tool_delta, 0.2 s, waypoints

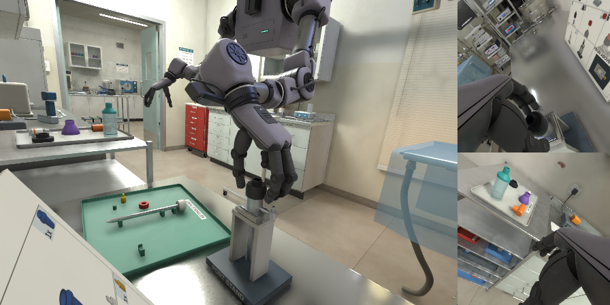R -345 87 1182, 0 100 0, -82 0 -57, 96, tips 15 -12 123, 26 105 124, 5 106 125, -16 106 122, -40 102 103. L 56 152 358, -2 100 0, -75 -1 67, 47, tips 15 -16 124, 23 -78 125, 5 -78 125, -11 -41 66, -27 -37 59. Base. Camera 327, 2 26 97, 100 -7 0

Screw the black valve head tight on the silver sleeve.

R500500500500500500500 L500500498502499460500t500500500i500500500m500500500r500500500l500500500 B500500500
